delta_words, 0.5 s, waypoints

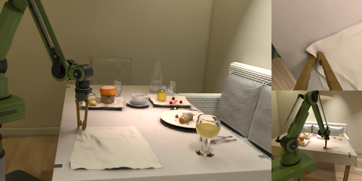R -230 475 1276, 0 100 0, 100 0 -4, 2. Camera 499, 1 22 98, 100 -6 0

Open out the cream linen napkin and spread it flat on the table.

R right 7 up 23 near 1 tipaway 1 tipleft 3 close 2
